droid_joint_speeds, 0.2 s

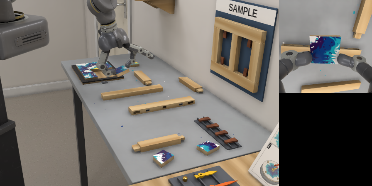R joints 15 36 -5 136 -14 -11 34, 466 -139 917, 27 -9 -96, 81 -52 28, 44, tips 0 -36 159, 30 125 157, 0 31 161, -30 126 155. Torso joints 889. Base. Camera -577 -792 1355, 80 44 -40, 48 -88 0

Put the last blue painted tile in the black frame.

[0.02, 0.16, 0.51, -0.51, 0.06, 0.68, 0.15, 0.81, 0.000, 0.000, 0.000, 0.000, 0.000, 0.000, 0.000, 0.000, 0.000, 0.000, 0.000, 0.000, 0.000, 0.000, 0.000, 0.00]
